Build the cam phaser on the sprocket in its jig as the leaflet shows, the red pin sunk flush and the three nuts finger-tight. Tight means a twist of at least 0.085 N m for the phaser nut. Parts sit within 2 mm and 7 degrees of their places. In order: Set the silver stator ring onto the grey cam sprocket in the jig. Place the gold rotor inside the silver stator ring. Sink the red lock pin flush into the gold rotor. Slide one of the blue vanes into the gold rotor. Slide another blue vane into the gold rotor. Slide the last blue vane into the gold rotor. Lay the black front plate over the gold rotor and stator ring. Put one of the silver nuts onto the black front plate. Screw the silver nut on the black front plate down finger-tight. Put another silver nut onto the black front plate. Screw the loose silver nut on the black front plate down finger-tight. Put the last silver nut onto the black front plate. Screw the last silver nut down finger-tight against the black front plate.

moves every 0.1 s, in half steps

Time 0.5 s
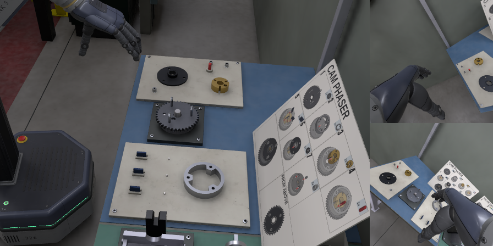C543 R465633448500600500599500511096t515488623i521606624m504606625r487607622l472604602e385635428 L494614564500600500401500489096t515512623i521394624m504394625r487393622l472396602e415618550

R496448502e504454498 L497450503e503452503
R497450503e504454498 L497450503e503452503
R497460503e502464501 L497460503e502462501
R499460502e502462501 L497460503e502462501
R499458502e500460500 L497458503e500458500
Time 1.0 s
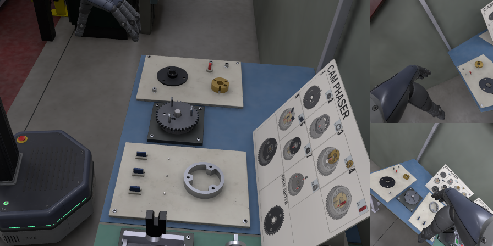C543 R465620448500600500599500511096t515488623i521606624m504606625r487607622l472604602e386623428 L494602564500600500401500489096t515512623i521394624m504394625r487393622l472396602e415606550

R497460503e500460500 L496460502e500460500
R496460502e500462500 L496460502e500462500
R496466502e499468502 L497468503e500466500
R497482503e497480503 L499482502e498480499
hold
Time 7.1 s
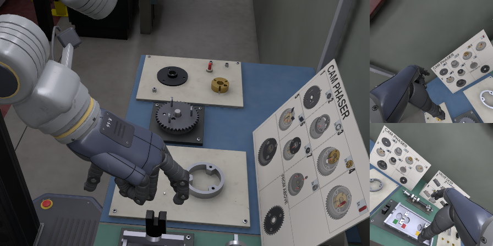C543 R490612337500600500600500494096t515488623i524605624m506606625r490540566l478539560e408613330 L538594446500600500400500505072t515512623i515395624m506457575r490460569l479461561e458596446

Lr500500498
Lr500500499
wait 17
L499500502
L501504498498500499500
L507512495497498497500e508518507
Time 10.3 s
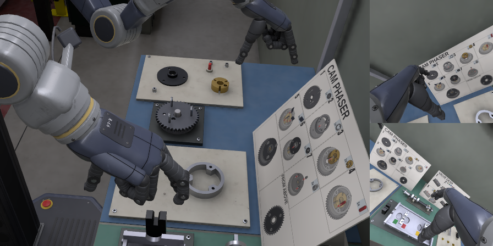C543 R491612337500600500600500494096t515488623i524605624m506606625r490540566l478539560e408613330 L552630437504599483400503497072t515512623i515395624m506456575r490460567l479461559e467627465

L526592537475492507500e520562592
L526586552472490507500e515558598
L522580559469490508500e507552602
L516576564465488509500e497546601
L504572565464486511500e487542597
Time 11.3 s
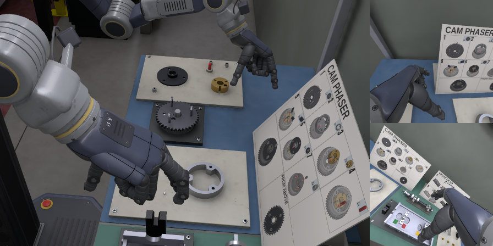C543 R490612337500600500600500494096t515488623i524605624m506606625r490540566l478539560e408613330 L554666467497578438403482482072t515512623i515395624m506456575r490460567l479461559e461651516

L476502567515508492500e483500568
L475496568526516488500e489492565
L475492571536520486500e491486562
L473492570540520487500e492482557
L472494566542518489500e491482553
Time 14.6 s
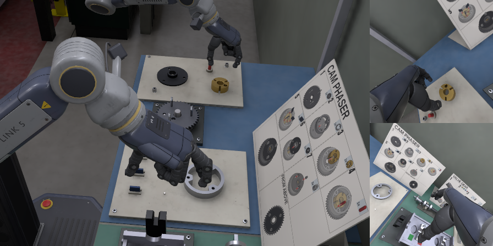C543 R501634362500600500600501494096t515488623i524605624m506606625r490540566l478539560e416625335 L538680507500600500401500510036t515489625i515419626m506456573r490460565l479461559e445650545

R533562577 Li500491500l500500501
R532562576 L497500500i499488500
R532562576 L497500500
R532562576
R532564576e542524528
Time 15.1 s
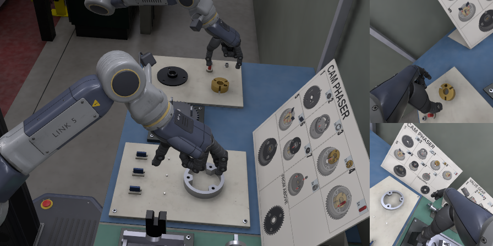C543 R511652383499600500600501494096t515488623i524605624m506606625r490540566l478539560e427634343 L538681508500600500401500510048t515496625i515410626m506456575r490460566l479461559e445650545

R532564576e542522528
R532562573e542522534
R532562573e541522538
R530562572e539522540
R524562561498498499500e531522538
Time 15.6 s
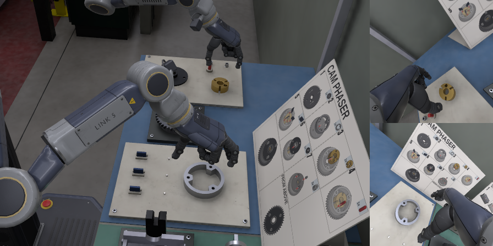C543 R520670404499600500600501494096t515488623i524605624m506606625r490540566l478539560e439640353 L538681508500600500401500510048t515496625i515410626m506456575r490460566l479461559e445650545

R519562546e518520531
R510560528e504520522
R504554511e492520515
R500544503e488516511
R497532500e489510506
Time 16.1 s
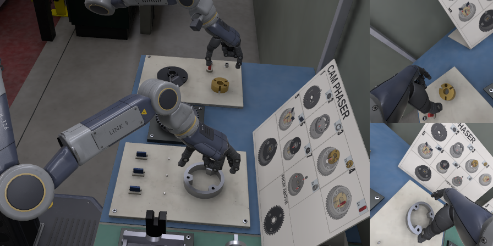C543 R523686411500600499600500495096t515488623i524605624m506606625r490540566l478539560e440645359 L538681508500600500401500510048t515496625i515410626m506456575r490460566l479461559e445650545

R497518500
hold
hold
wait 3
R496498499 L498498499
hold
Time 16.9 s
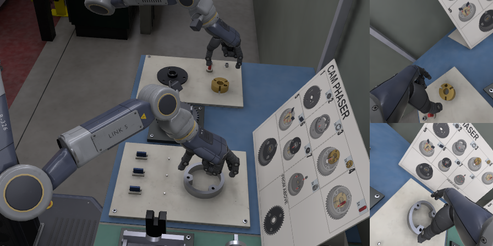C543 R523688411500600499600500495096t515488623i524605624m506606625r490540566l478539560e439646359 L538681508500600500401500510048t515496625i515410626m506456575r490460566l479461559e445650545

hold
R498498499
hold
R497500500
R494512498
R493526496
R494530498
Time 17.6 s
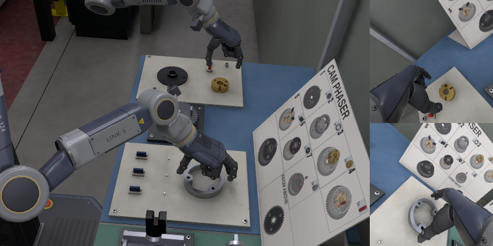C543 R522692410500600500600500495096t515488623i524605624m506606625r490540566l478539560e437647359 L538681508500600500401500510048t515496625i515410626m506456575r490460566l479461559e445650545

R497528500501500498500
R497522500
R497516500
hold
hold
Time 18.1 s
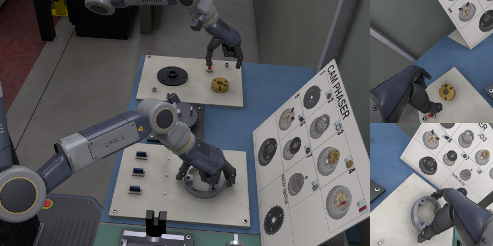C543 R522696410500600500600500495096t515488623i524605624m506606625r490540566l478539560e435649361 L538681508500600500401500510048t515496625i515410626m506456575r490460566l479461559e445650545

Rt500504501i500493501m500496500
Rt500510501i500492501m500490500
Ri500493501m500495500
Rt500498499i500500501m500495500
Rt500511502i499494501
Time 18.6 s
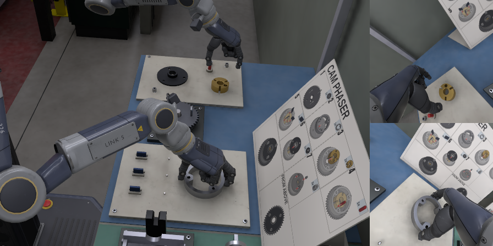C543 R522696410501600500600499495096t515491623i524602625m506601625r490540566l478539560e435649361 L539681507500600500401500510048t515496625i515410626m506456575r490460566l479461559e445650545

Rt500526503i499484502m500488500r500501498l501501498
R497500500t501542502i498478502m500482500r500500497
Rt501541501m500482500r500500497l501501497
Rt502539501i499481502m500483500r500500497
Rt502538501r500500497l500500498
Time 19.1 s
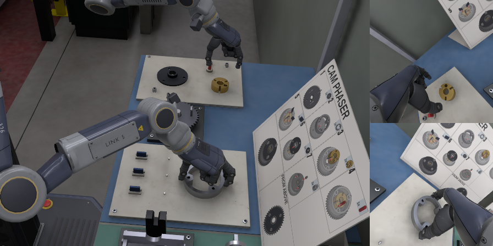C543 R522696410500600500600500495091t515493624i524600625m505600625r490540562l479540557e435649361 L538681508500600500401500510048t515496625i515410626m506456575r490460566l479461559e445650545

Rt502539501i498479502m501482500r500500497l500500498
Rr500500497l500500498
hold
R498498499t502540501r500501497l500501498
R498488499
R497476500
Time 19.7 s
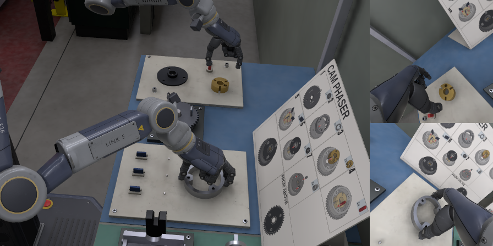C543 R522696410500600500600500495091t515493624i524600625m506600625r490541558l478541553e435649361 L539681508500600500401500510048t515496625i515410626m506456575r490460566l479461559e445650545

R499462502501498498500t502541500i498478502m500481499r499501499l500501498e513486488
R497452503500494500500e517480483
R495442512498488499500t502542500m500480499r500501499e519478485
R490440523500480500500e520474486
R487440536500472500500e525472487
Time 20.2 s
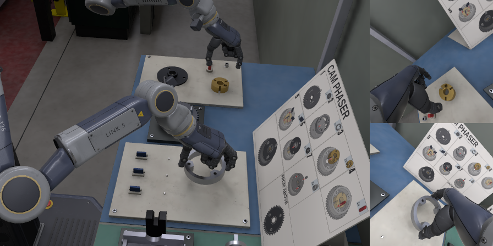C543 R522683413500600500600500505091t515493624i524600625m506600625r490542556l478542551e439644357 L539681507500600500401500510048t515496625i515410626m506456575r490460566l479461559e445650545

R483444549500468500500r500501499e529472488
R476460567500462500500e532478496
R473480580500456500500e533484505
R473492583500456500500e532488512
R473496580500458500500e532488515
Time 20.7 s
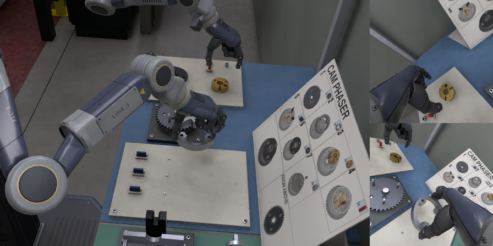C543 R516675432500600499591500541091t515493624i524600625m506600625r490543556l478542551e447639357 L539681507500600500401500510048t515496625i515410626m506456575r490460566l479461559e445650545

R475498574502462501500e532488515
R476498567503464500500e531490519
R477498562501468498500e531490519
R478498558500474500500e531490522
R481498552500478500500e527492524
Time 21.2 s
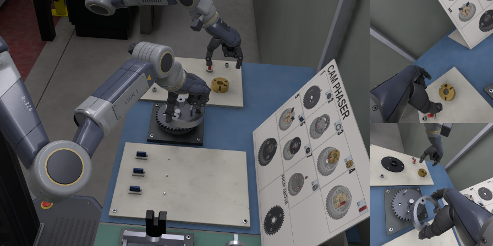C543 R509676450500600500573500568091t515493624i524600625m506600625r490543556l478542551e456636363 L539681508500600500401500510048t515496625i515410626m506456575r490460566l479461559e445650545

R483496546500482500500e523494523
R484498542500486500500e521496521
R487498536501488498500e518498519
R489504528e511500515
R491508519
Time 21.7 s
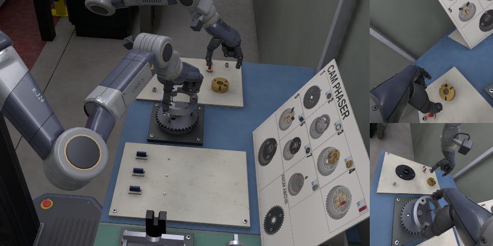C543 R506677462500600500563500577091t515493624i524600625m505600625r490543556l478542551e461635369 L539681508500600500401500510048t515496625i515410626m506456575r490460566l479461559e445650545

R494510510
R496510502
R497506497
hold
hold
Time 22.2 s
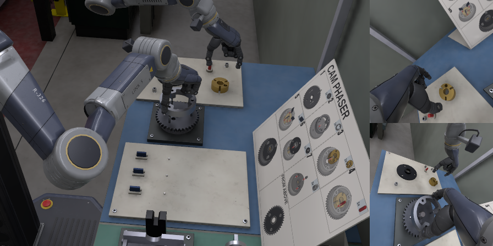C543 R505679463500600500564500577091t515493624i524600625m505600625r490543556l478542551e460637370 L539681508500600500401500510048t515496625i515410626m506456575r490460566l479461559e445650545

hold
R499496502500498500500
R499496502497496500500
R498498499
R498500499
R497500500
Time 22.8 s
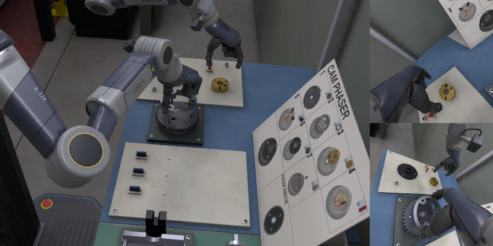C543 R506680463500600498562501578091t515493624i524600625m506600625r490543556l478542551e461636370 L539681508500600500401500510048t515496625i515410626m506456575r490460566l479461559e445650545

R496500499
R496502499
R498504499
hold
hold
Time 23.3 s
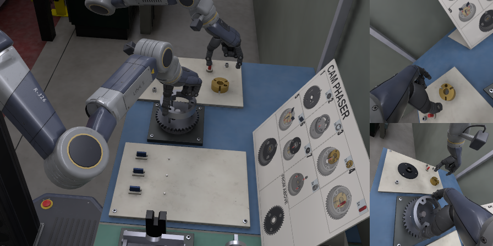C543 R506681463500600498562501578091t515493624i524600625m506600625r490543556l478542551e461637370 L539681508500600500401500510048t515496625i515410626m506456575r490460566l479461559e445650545

hold
R497504500
R497514500
R497518500
R497518497
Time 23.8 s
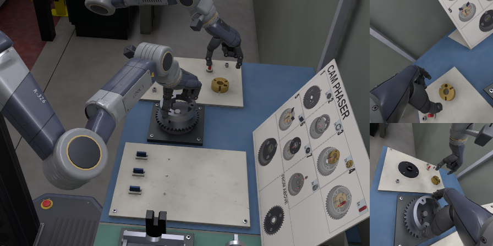C543 R505685463500600498562501578091t515493624i524600625m505599625r490543556l478542551e460638371 L539681508500600500401500510048t515496625i515410626m506456575r490460566l479461559e445650545

R497516497
R497514500
R498510499
R498506499
hold
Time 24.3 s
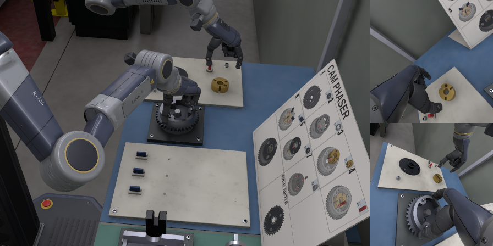C543 R505689463500600498562501578091t515493624i524600625m505599625r490543556l478542551e458640371 L539681508500600500401500510048t515496625i515410626m506456575r490460566l479461559e445650545

R497500500
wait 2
R497502500t500521503i499489502m501490501
Rt500499500i500499500m500499500
Rt500499500i500502500m500501500
Rt500498500i500503500m500503500
Rt500499500i500503500m500504500
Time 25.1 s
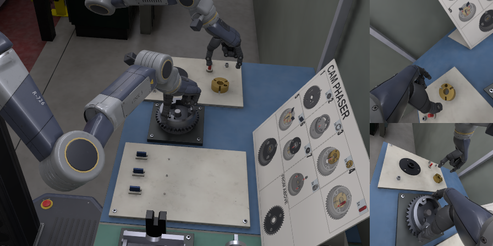C543 R505689463500600498562501578096t515489623i524603625m505602625r490543556l478542551e458640371 L539681508500600500401500510048t515496625i515410626m506456575r490460566l479461559e445650545

Rt500498499i500504499m500505500r500499502l500499501
Rr500498506l500500503
Rm501502500r500499505l500499503
R498498499r500499503l501498506
Rr500500502
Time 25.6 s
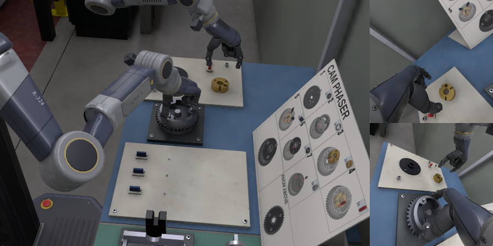C543 R505689463500600498562501578096t515487622i524606624m506606625r490541561l478540556e458640371 L539681508500600500401500510048t515496625i515410626m506456575r490460566l479461559e445650545

Rr500500502l500500503
Rr500500502l500500502
Rr500500502
Rr500500502
Rr500500502
Rr500500502
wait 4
R498488499
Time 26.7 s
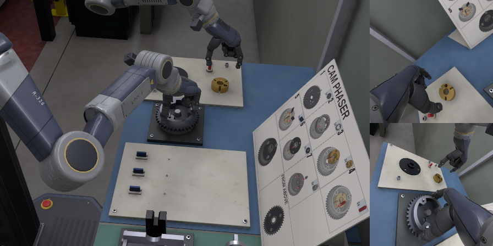C543 R505689463500600498562501578096t515487622i524606624m506606625r490541566l478539559e458640371 L538681508500600500401500510048t515496625i515410626m506456575r490460566l479461559e445650545

R498470499
R494452492500498500500t500515502i499488501m500492500e513476488
R489442479500494500500t500519502i499485501m500488500e511470475
R480454456500488500500i500486501m500488500
R468480427500480500500t500512500i500488500m500488500
